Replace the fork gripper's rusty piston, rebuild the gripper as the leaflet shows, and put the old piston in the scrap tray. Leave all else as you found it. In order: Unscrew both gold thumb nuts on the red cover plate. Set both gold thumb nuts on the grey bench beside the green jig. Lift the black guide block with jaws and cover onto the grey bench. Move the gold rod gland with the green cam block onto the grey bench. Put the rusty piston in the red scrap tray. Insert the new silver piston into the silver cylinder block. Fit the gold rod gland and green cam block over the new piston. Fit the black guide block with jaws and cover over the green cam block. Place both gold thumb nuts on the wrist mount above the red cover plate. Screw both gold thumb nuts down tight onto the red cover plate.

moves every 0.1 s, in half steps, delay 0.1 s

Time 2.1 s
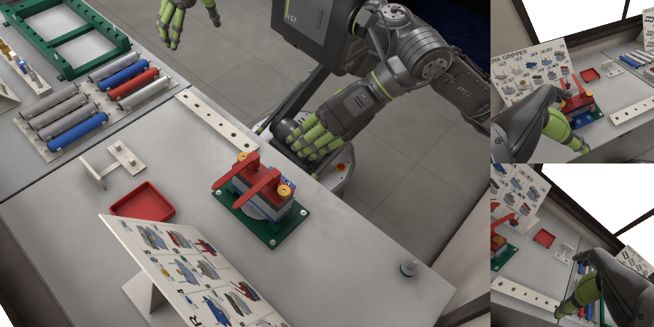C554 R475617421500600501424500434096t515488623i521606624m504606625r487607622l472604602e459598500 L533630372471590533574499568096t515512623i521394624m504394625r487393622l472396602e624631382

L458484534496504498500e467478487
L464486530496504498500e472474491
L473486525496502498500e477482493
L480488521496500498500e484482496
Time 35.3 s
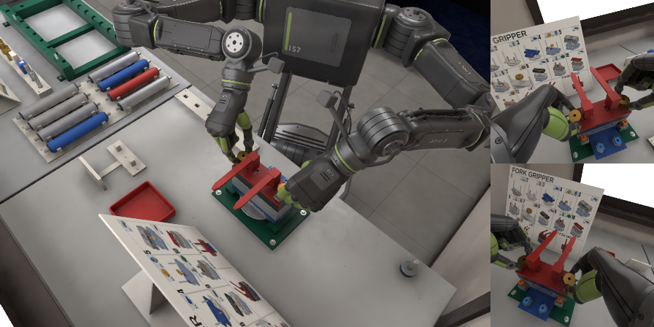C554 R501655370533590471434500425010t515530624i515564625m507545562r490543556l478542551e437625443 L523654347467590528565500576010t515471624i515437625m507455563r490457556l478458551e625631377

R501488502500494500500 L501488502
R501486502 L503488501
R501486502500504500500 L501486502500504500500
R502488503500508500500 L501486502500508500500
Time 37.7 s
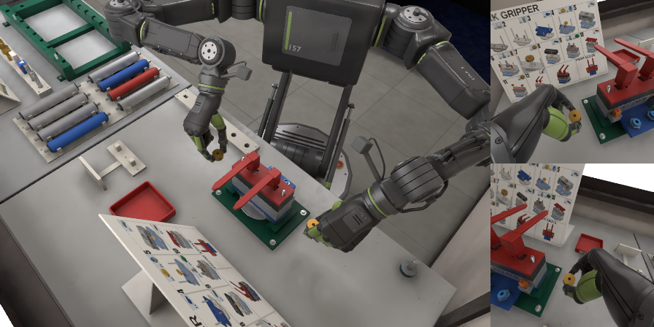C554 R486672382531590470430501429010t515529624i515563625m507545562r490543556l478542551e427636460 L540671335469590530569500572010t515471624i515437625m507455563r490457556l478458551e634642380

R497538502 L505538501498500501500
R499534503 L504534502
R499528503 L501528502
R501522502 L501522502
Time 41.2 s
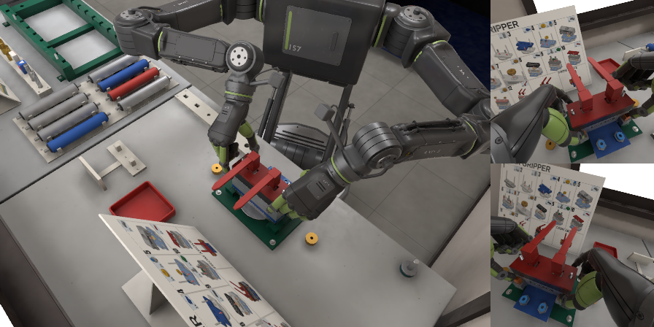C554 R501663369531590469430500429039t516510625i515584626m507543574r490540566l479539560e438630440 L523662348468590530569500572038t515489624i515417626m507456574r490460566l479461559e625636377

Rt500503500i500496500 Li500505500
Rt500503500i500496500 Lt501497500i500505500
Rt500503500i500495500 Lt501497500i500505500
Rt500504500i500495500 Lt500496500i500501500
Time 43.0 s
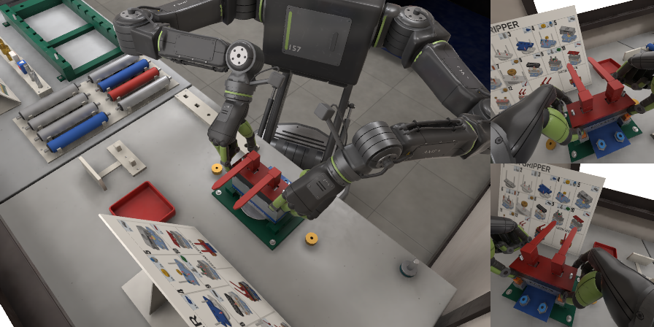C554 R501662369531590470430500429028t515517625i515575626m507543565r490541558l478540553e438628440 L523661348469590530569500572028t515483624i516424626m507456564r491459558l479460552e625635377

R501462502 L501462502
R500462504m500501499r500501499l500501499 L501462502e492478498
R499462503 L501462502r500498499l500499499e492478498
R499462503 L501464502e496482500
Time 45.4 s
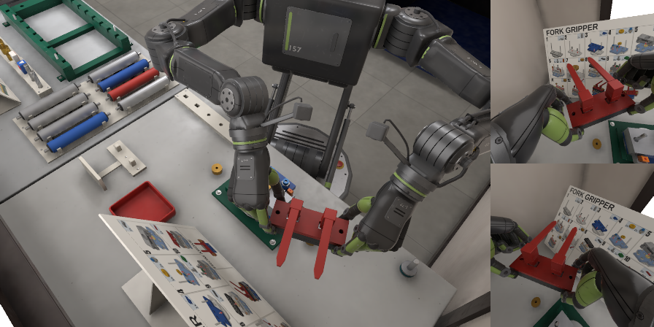C554 R519650327542590489473501404028t515517624i515576626m507545563r490543555l478542551e464626420 L549649319458590511526500597029t516483624i516424626m507455563r490457556l478458551e635628380

R523542449497482499500 L527544470500482500500
R513558471497490499500 L514558485500490500500
R506560490497496499500 L504560495498496501500
R500560500 L499558503497498499500
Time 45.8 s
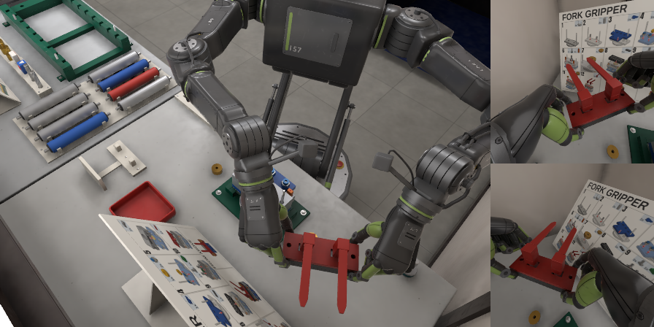C554 R522663319543590492482500402028t515517624i515576626m507545563r490543555l478542551e472633416 L553661313457590507517500599029t516483624i515424626m507455563r490457556l478458551e637633381

R500554504 L500554504
R500550504500500500500 L500548504500500500500
R499544503 L500544504
R499536503 L498536504e501512502
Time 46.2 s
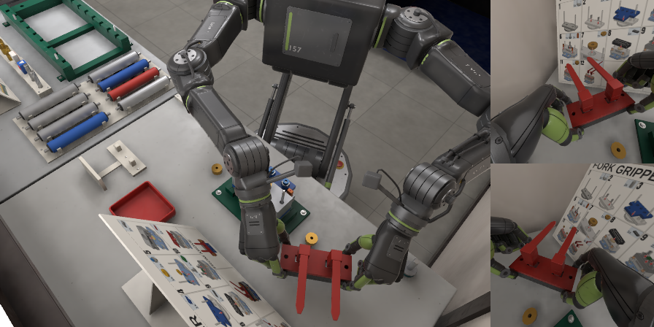C554 R523675319543590493482500402028t515517624i515576626m507545563r490543555l478542551e471639416 L553673314457590507516500599029t516483624i516424626m507455563r490457556l478458551e638638382

R499532503 L498532504e497510499
R499524503 L498526504e497510499
R500522504 L500520504
R500516504 L499514503
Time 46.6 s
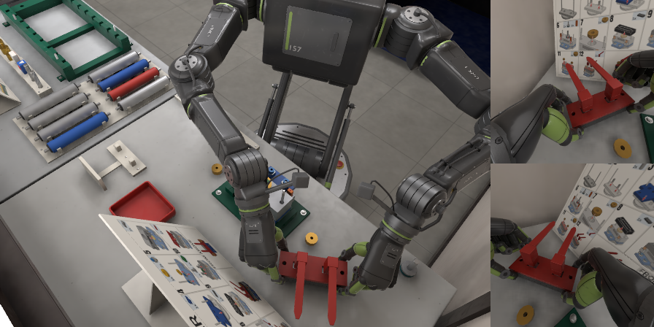C554 R522682319543590493482500402028t515517624i515576626m507545563r490543555l478542551e472643416 L553681314457590507516500599029t516483624i515424626m507455563r490457556l478458551e638640382

R499508503 L499508503
R499502503 L498502504
Rt504525494
L499498503
hold
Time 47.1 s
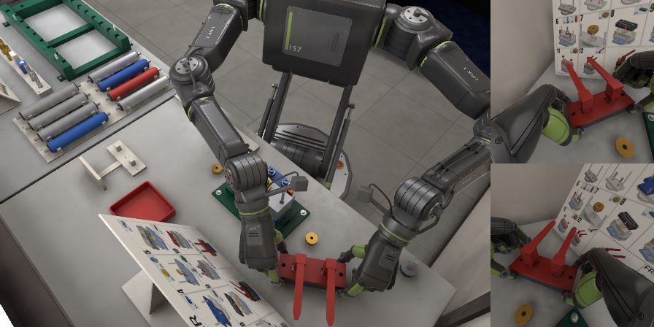C554 R522684319543590492482500402029t515517624i516576626m507545563r490543555l478542551e472644416 L553682313457590507516500599029t516483624i516424626m507455563r490457556l478458551e638641382

R500498504t503519497i502481496 L498500504t502481497i502519496
Rt501506499i500493499 L498498504t500494499i500507499
R499496503t500499500i500501500 L498496504t500501500i500499500
R501494502t500497500i500503500 L499496503t500503500i500497500
R499490503t500495500i500505500 L499492503t501505500i501496500
R496480505t500486500i500515500m500499505r500498504l501498503 L499482503t500515500i500485500m500501505r500502504l500502503
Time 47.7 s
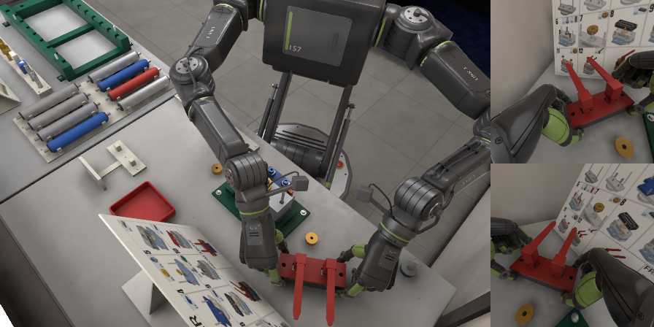C554 R523683319543590492483500402034t515513624i515579626m507545563r490543555l478542551e472643416 L553682314457590507516500599034t516487624i515421626m507455563r490457556l478458551e638641382

R492466507t500488500i500512500m500499506l501497504 L499470503t500511500i500487500m500501506r500501504l501503505
R492444510t500493500m500500506r500498507l500499504 L499452503i499493500m500500506r500502507l500501503
R491424512t500499500m500500506r500500504l500499502 L501436502t500501500m500500506l501501505
R490410515m500499505r500500502l500500502 L498420501i500501500m500500505r500500503
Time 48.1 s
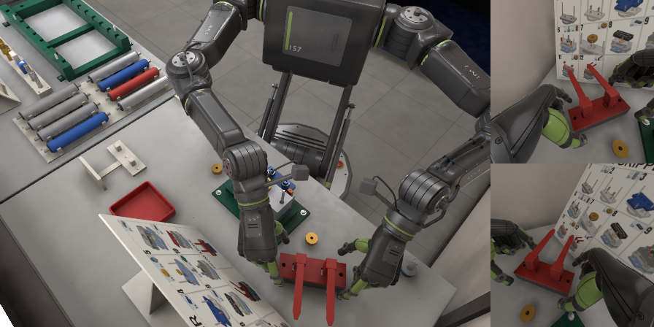C554 R522674320543590492482500402051t515502625i515591626m507544569r490541562l478540555e470640416 L553674314457590507516500599050t516497624i515409626m507456569r490459562l478460555e638639382

R487404517r500500502e497474502 L497412502r500500502l501501504e490462494
R479408531500504500500i500499500l500500502e473458514 L490410511499504498500m500500502r500500502l500500502e486458496
R467424550500510500500r500500502 L480416521497508495500
R455448569500516500500r500500502l500500502 L463434540496514489500r500500501
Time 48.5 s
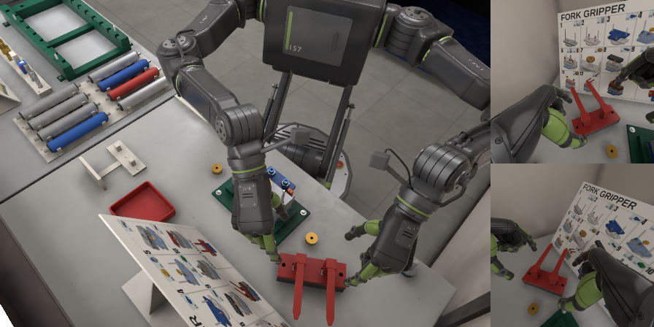C554 R517653327542590490478500402049t515503625i515591626m507543574r490541564l478540557e463628420 L551654316459591507519501598050t516498624i515410626m507456574r490459565l479461559e636630381

R448474582500520500500 L449456556494520485500
R445488588502522499500r500499501 L442478562493524483500
R446494590502522499500l501500501 L440490563491524484500
R446498590502522499500l501499501 L440496563491524484500e464480491
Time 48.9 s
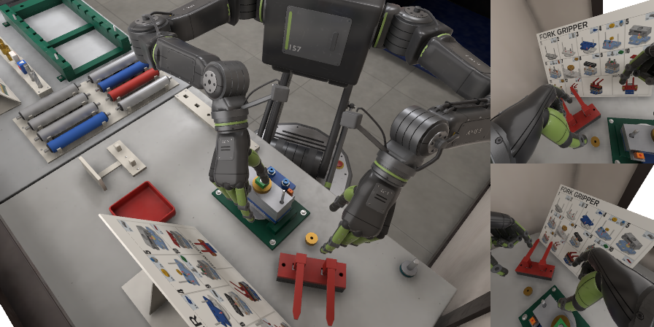C554 R506649345541590483463499407049t515503625i515590626m507543574r490540566l478540559e446626433 L539648328471595508535503594050t516498624i515410626m507456574r490459566l479461560e629625378

R446498590503522501500 L441496565492524482500
R444496591501524502500 L441494565492526482500
R445496588500524500500 L442494562493524483500
R448498584502522499500 L447496559494522485500
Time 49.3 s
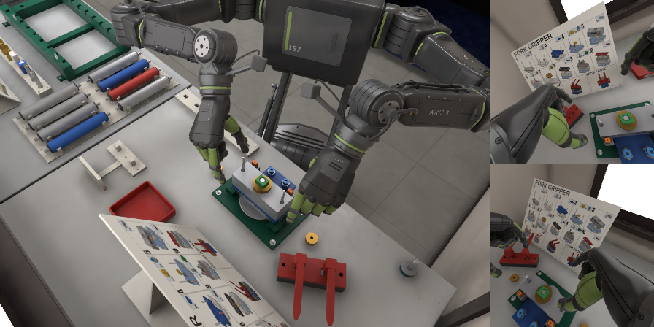C554 R495648362537590477449499414049t515503625i515590626m507543574r490540566l479539560e437626443 L529648340484598506550503586050t516498624i515410626m507456574r490459566l479461560e622621377

R452498580503520501500 L451496554493520488500
R460498570503516501500 L458496548494518490500
R465498562502514499500 L464496542494516490500e461478500
R470498552502514499500 L469498534497514490500
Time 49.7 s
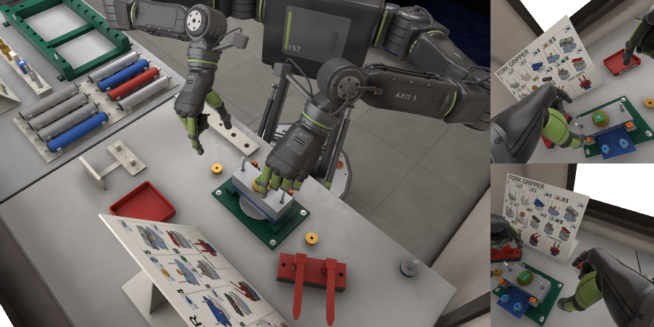C554 R485648378534590472437500422049t515503625i515590626m507543574r490540566l479539560e428626457 L518648351494600502563502578050t516498624i515410626m507456574r490459566l479461560e612618376

R476496542501512502500 L473496530498510492500
R482498532501508502500 L482498525497508495500
R487498526501506502500 L488498519498506497500
R495498515 L494498510499504498500
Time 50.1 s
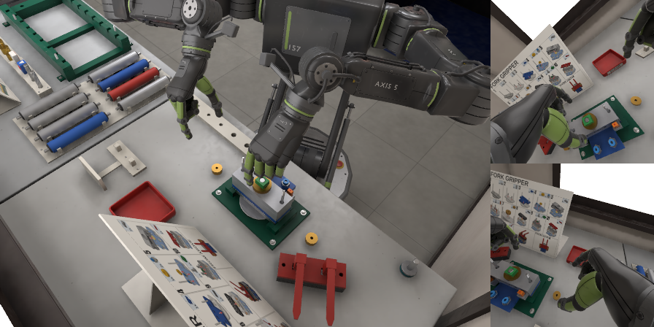C554 R479648387531590469430500428049t515503625i515590626m507543574r490540566l479539560e425626467 L513647358500600500569500573050t516498624i515410626m507456574r490459566l479461560e605615376

hold
hold
hold
hold
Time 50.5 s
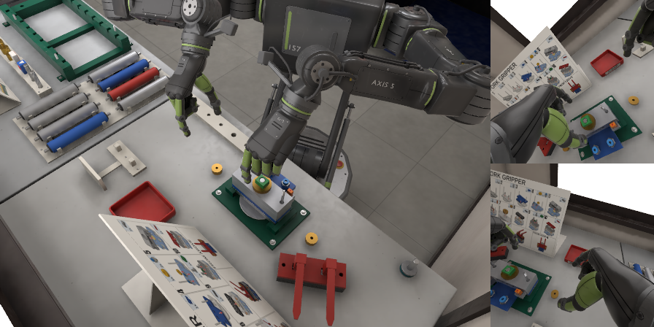C554 R479648387531590470430500428049t515503625i515590626m507543574r490540566l479539560e425626467 L512647358500600500569500572050t516498624i515410626m507456574r490459566l479461560e605615376

L503498501
R503498501
L504498500
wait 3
Li500499500
Lt499503500i502495500m499499511
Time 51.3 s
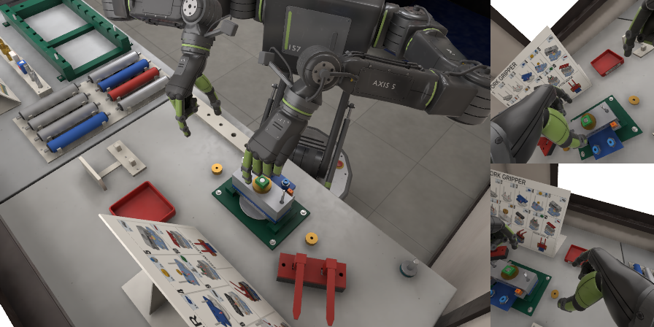C554 R479648387531590470430500428049t515503625i515590626m507543574r490540566l479539560e425626467 L513647358500600500569500572050t516498624i515409626m507456574r490459566l479461560e605615376

Lt499508500i505490500m498487534
Lt500512499i506488499m499456547
Lt500511499i506491499m501443536
Li504495499m502454515
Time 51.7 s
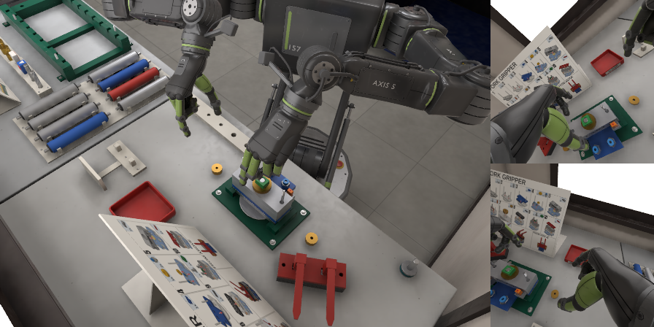C554 R479648387531590470430500428049t515503625i515590626m507543574r490540566l479539560e425626467 L513647358500600500569500572088t515510624i522396625m505417624r490459566l479461560e605615376

Lm501476501
hold
Lm500497499
hold
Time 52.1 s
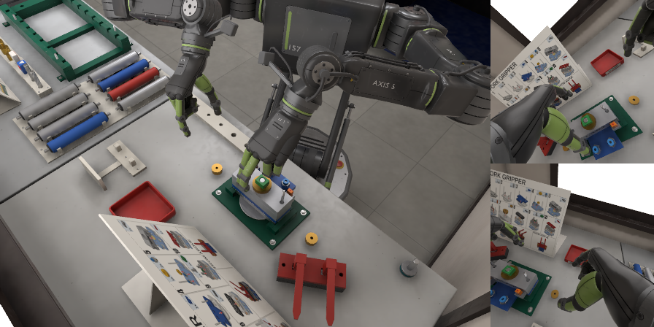C554 R479648387531590470430500428049t515503625i515590626m507543574r490540566l479539560e425626467 L513647358500600500569500572096t515512623i524394624m506394625r490459566l479461560e605615376

Ri500502500m499500502
Rt500496500i502506500m499502516
Rt500490500i506511500m498517538
Rt500487499i506511499m500548546
Rt501490498i506508498m501552532
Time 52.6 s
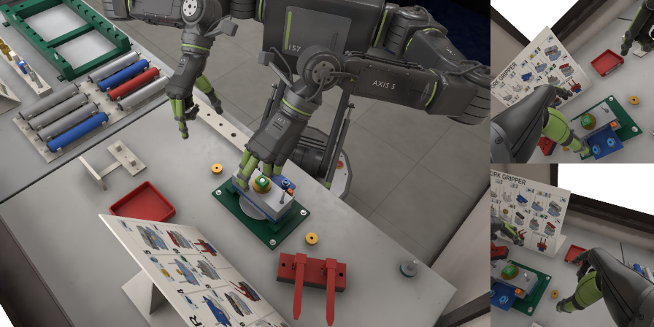C554 R479648387531590470430500428074t515492624i520602625m504562614r490540566l479539560e425626467 L513647358500600500569500572096t515512623i524394624m506394625r490459566l479461560e605615376

Rm502544511
Rm501522501
Rt500499500
hold
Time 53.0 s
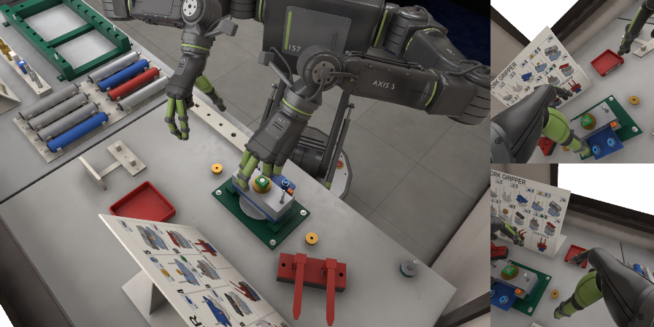C554 R479648387531590470430500428096t515487623i523602626m506606626r490540566l479539560e425626467 L513647358500600500569500572096t515512623i524394624m506394625r490459566l479461560e605615376

hold
hold
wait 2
Rt500512502i500492500m500489500 L501510502t500485501i500513501m500511500
Rt500514502i500491500m500488500 L501524502t500484501i500515501m500513500
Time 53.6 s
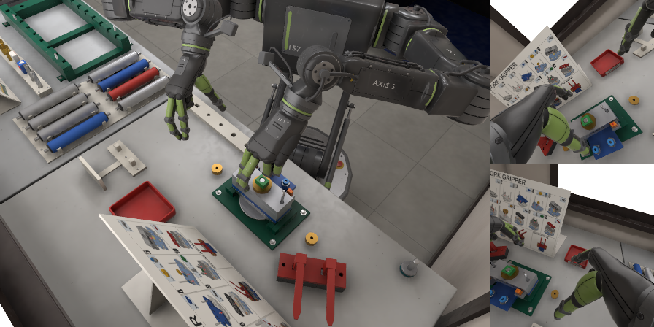C554 R479648387531590470430500428096t515488623i523601626m506606626r490540566l479539560e425626467 L513648358500600500569500572096t515511623i524395624m506394625r490459566l479461560e605615376

Rt500514501i500491500m500489500 L504530502t500486500i500513500m500512500
Ri500492499m500489500 L503528501t500488500i500511500m500512500
Ri500490499m500489499 L501528502t500492500i500505500m500512500
Rt500503498i500490499m500488499 L503530501i500505500m500505500
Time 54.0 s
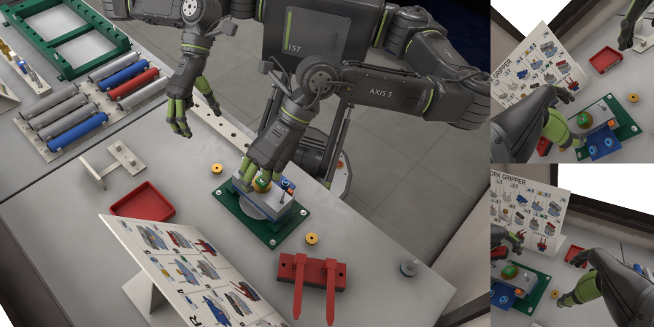C554 R479648387531590470430500428069t515505625i523588626m506589626r490540566l479539560e425626467 L513654358500600500569500572064t515491624i524414625m506412625r490459566l479461560e605619375

Rt500508499i500488500m500488500 L503528501t500499500i501500500
Rt500511500i500488501m500488501 L503526501t500493500i500503500m500502500l500500499
Rt500512500i500489500m500488500 L502522503t500499500l501500500
Rt500511500i500495500m500495500 L502518503t501492500i499505500m500505500r500500499l500500499
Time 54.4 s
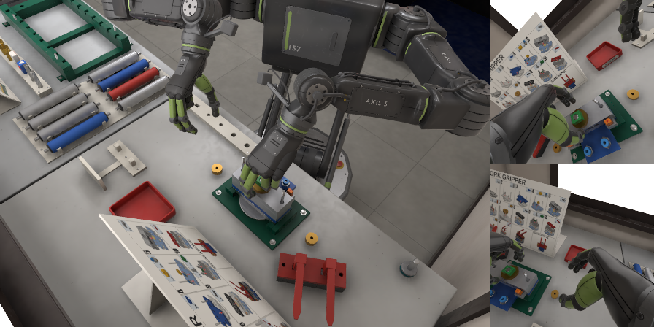C554 R479648387531590470430500428045t515513624i523573626m506574626r490540566l479539560e425626467 L513661358500600500569500572054t515486624i524417625m506416625r490459566l479461559e606622375

Rt500510500i500496500m500496500 L503514501t500503500i500501500m500501500r500500501l500500501
Rt500501500i500497500m500497500 L503512501r500500501
Rt500508498i500493499m500493498r500501498l500501498
Rt500503499i500498499m500498499r499500500l500501500
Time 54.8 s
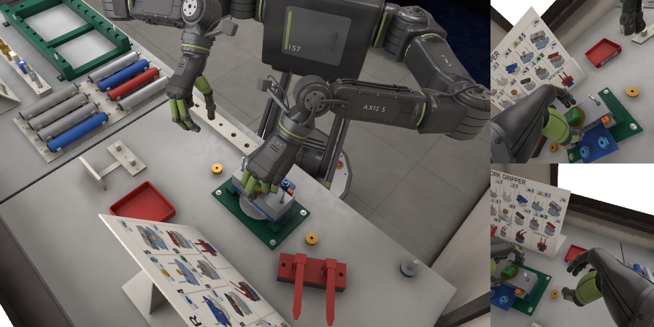C554 R479648387531590470430500428030t515523624i523568626m506568626r490540566l479539560e425626467 L513664358500600500569500572053t515486624i524419625m506418625r490460566l479461560e606624374

Rt501512498i500496499m500496499r500500499l500500499
Rt500499501i500503501m500503501r500500501l500499501
Lt500495500i500505500m500505500
Rl500500501
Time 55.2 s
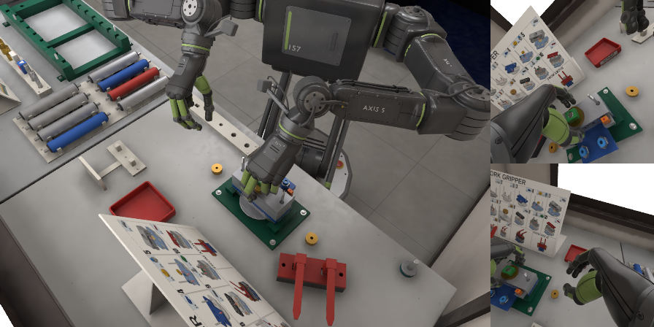C554 R479648387531590470430500428021t516529624i523565625m506565625r490540565l479539559e425626467 L513664358500600500569500572054t515488624i524419625m506418625r490459566l479461560e606624374

Lt500495500i500505500m500505500
Rm500501500 Lt500496500i500505500m500505500
Lt500496500i500505500m500505500
Lt500496500i500499500m500499500
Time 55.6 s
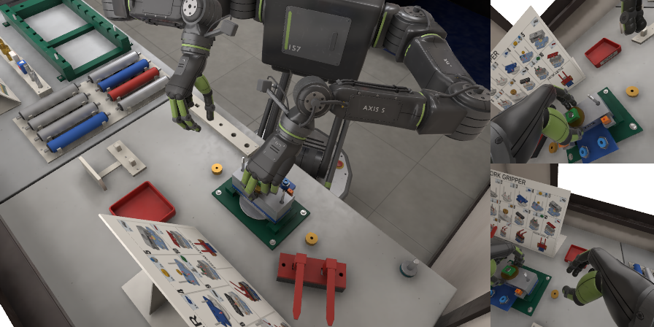C554 R479648387531590470430500428027t515526624i523567626m506568625r490540566l478539560e425626467 L513664358500600500569500572043t515482624i524425626m506425625r490459566l479461560e606624374

Li500502500m500501500r500500499l500500499
Lt501494499i500504499m500503499r500500498l500500498
Lr500500497l501500497
Lt500494499i499505499m500505499r500500497
Lt500493499i499504500r500500497l501500498
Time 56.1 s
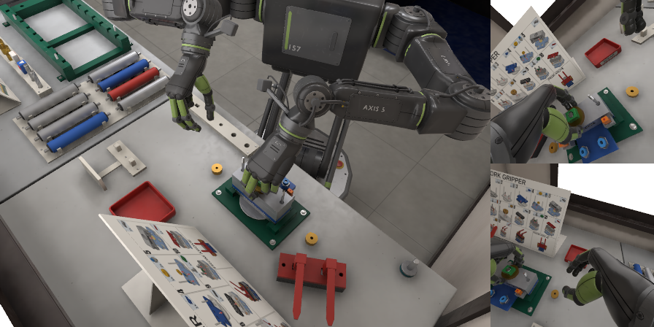C554 R479648387531590469430500428027t515526624i523567626m506568625r490540566l478539560e425626467 L513664358500600500569500572038t515480624i524427625m506426625r490460564l479461558e606624374

Lt501492499i499504500m500505500r500500497l500500498
Lt501490498i500505499m500506499l500500498
Lt501488498i500506499m500507498r500499498l500499498
L503500501t501487498r500499498l500499498
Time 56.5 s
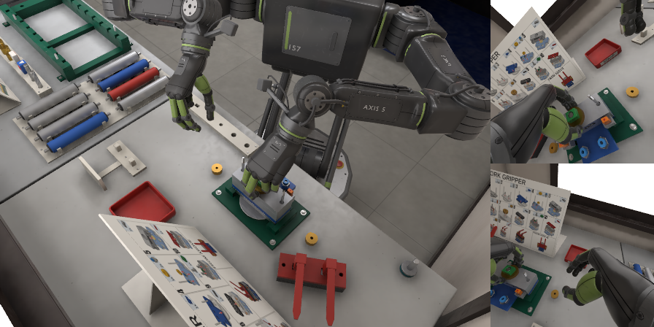C554 R479648387531590470430500428027t515526624i523567626m506568625r490540566l478539560e425626467 L513664358500600499569500572037t515479624i524428625m506427625r490460561l479461555e606624374

L503498501t501486497i499506499m500508498r500499498l500499498
L503496501t501485497i499507499m500509498r500499498l500499498
L503494501
L503486501t502485497r499499498l500499498
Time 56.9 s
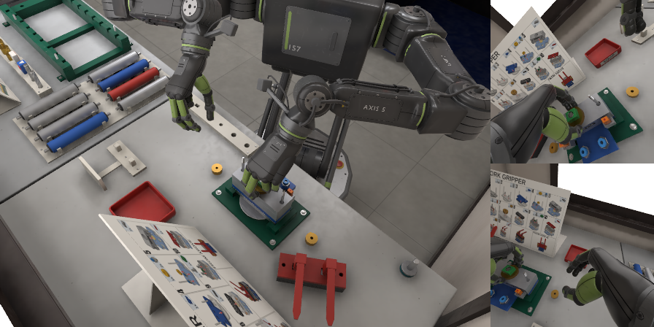C554 R479648387531590470430500428027t515526624i523567626m506568625r490540566l478539560e425626467 L513664358500600500569500572036t514479624i524429625m507426626r490458558l478459553e606623374

L501480502e499484503
L501470502
L501466502
L503456501
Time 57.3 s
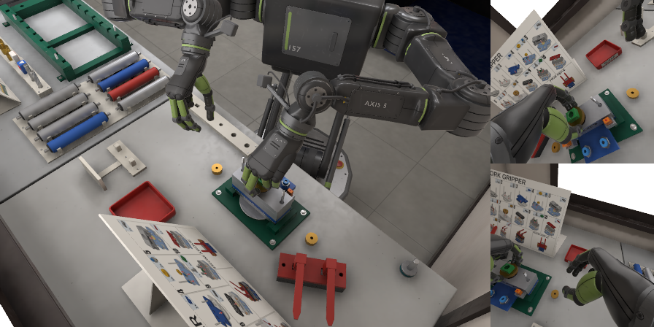C554 R479648387531590470430500428027t515526624i523567626m506568625r490540566l478539560e425626467 L513660358500600500569500572035t515478624i524428625m507428625r490458557l478458551e606621375

L504452500
L508446498
R504498500 L519448496
R510498497503500501500 L541464487
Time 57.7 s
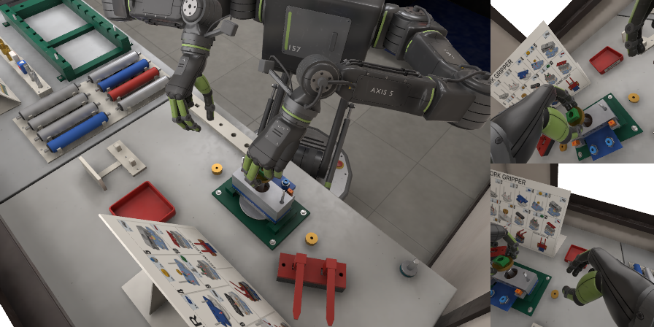C554 R479648387531590469430500428027t515526624i523567626m506568625r490540566l478539560e425626467 L514649357500600500569500572035t515479624i524428625m507428625r490458557l478458551e606616376

R516498491504500502500 L566482478
R523498484506500506500 L580496474e570504508
R527496479507500508500 L586500473
R531496477507500508500 L589506471
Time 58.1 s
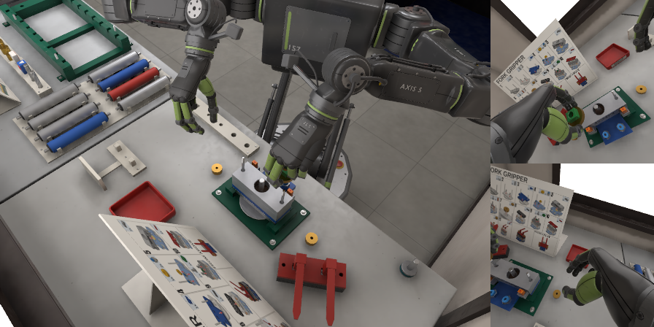C554 R482648384529592473430501428027t515526624i523567626m506568625r490540566l478539560e428624459 L528646352500600500569500572035t515479624i524428625m507428625r490458557l478458551e621617378

R534498475508500509500 L591514470
R539498472509500511500 L583526472
R543498467509500511500 L575538477
R544498465512500512500 L565548480
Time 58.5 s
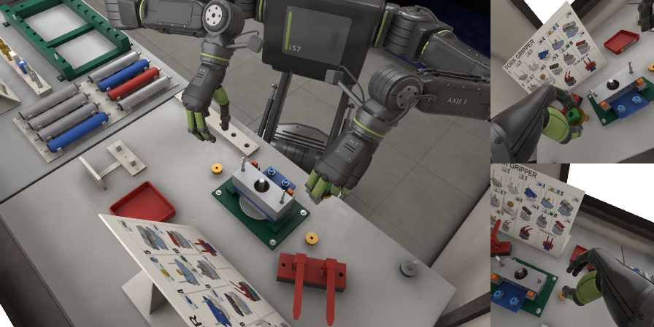C554 R490648378522595479430500428027t515526624i523567626m506568625r490540566l478539560e436620446 L546651346500600500569500572035t515479624i524428625m507428625r490458557l478458551e637624382

R544498465512500512500 L555552484
R544498465512500512500 L547552486e543522521
R542498468510500513500 L541548487
R540498469509500511500e556468460 L538544489
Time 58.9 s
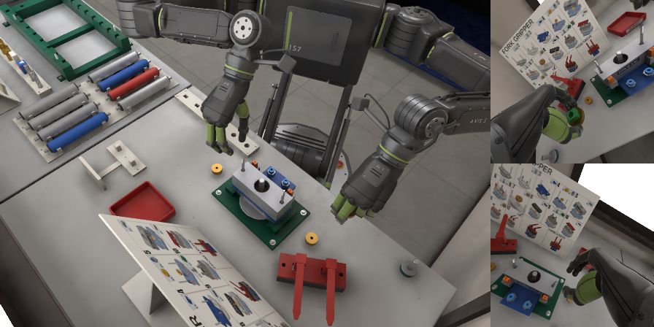C554 R499648370513598488430501428027t515526624i523567626m506568625r490540566l478539560e448615433 L558663342500600500569500572035t515479624i524428625m507428625r490458557l478458551e646629386

R537498471508500509500e554462470 L533544492
R533498474508500509500e551472472 L522540494
R530500476507500508500 L514540496
R525502479506500506500 L506536499
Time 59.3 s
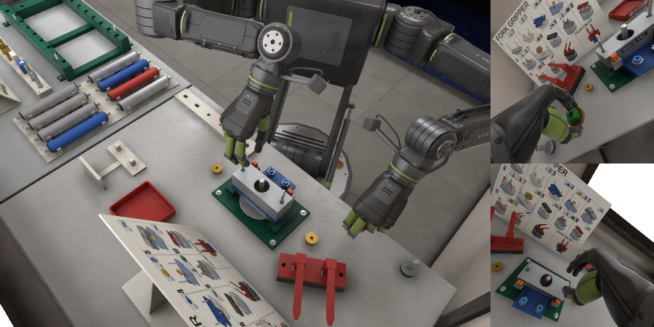C554 R507648364505600495430500428027t515526624i523567626m506568625r490540566l478539560e459609427 L565673339500600500569500572035t515479624i524428625m507428625r490458557l478458551e650633389

R522506482506500506500 L504532502
R518510487505500504500 L499526503
R514516492502500503500 L499522503
R507518496502500503500 L499516503
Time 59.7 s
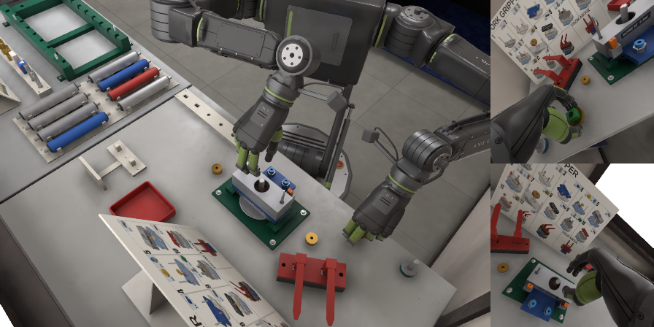C554 R511651360501600499430501429027t515526624i523567626m506568625r490540566l478539560e466609423 L566681339500600500569500572035t515479624i524428625m507428625r490458557l478458551e651636389

R502516499 L499510503
R501514502
R499510503
R498504501
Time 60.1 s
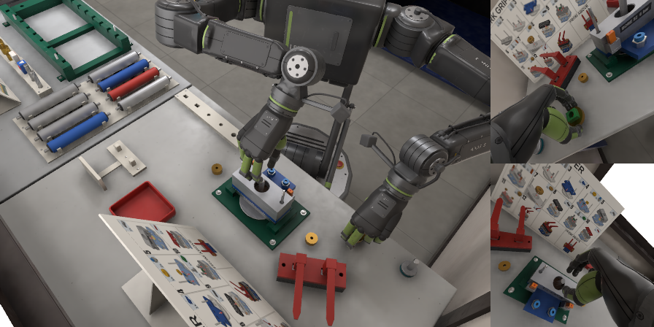C554 R512655359500600500430500429027t515526624i523567626m506568625r490540566l478539560e467611422 L566683339500600500569500572035t515479624i524428625m506429625r490458557l478458551e651636389

R498500501
R499498503
hold
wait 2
R497498502
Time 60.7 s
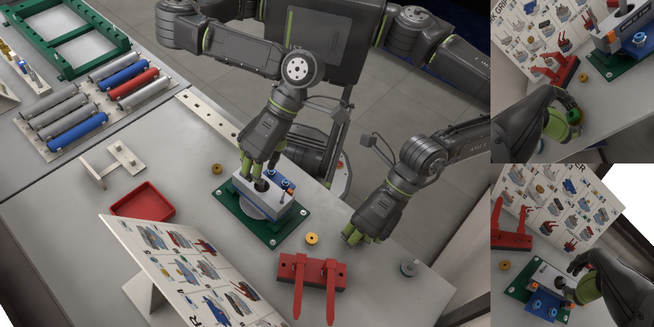C554 R512655359500600500430500429027t515526624i523567626m506568625r490540566l478539560e467611422 L566683339500600500569500572035t515479624i524428625m506429625r490458557l478458551e651636389

R495498503
hold
hold
hold
R499502503 Lt501492499i500504499m500504499
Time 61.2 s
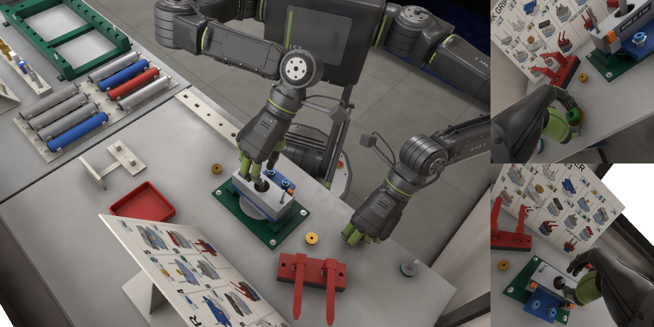C554 R512655359500600500430500429027t515526624i523567626m506568625r490540566l478539560e466611422 L566683339500600500569500572035t515479624i524428625m506429625r490458557l478458551e651636389

R499506503 Lt500501500i500501500m500501500
R498510501 L498496501t500502500i500498500m500498500
R498510501 L499492503t500504500i500495500m500495500
R499510503 L499480503t500509500i500488500m500489500r500500502l500501501
